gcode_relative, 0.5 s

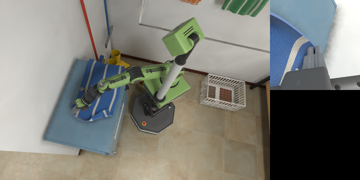R 139 721 1173, 5 79 -61, 3 61 79, 3. Camera -277 591 2282, 28 -25 -93, -54 -84 6

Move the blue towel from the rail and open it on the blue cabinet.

G91 G1 X1.3 Y16.1 Z-23.0 A2.1 B0.4 C-3.3 S5.8
